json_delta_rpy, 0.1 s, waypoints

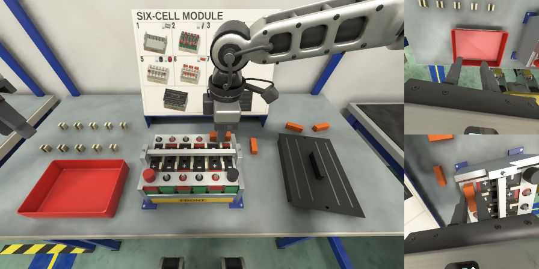R 392 -46 123, 0 0 -100, -100 -1 0, 17. L 319 342 217, 0 0 -100, -17 -99 0, 36. Base. Head 0 49. Camera 119 0 431, 66 0 -75, 0 -100 0

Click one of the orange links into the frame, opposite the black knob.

{"right": {"position": {"x": 0.0, "y": 0.1, "z": 0.0}, "rotation": {"roll": 0.2, "pitch": 0.2, "yaw": -0.4}, "grip": 0.00}, "left": {"position": {"x": -0.9, "y": 0.1, "z": 0.2}}, "base": {"forward": -0.1, "left": -0.1, "turn_left": 0.0}, "head": {"pan": -0.3, "tilt": -0.1}}
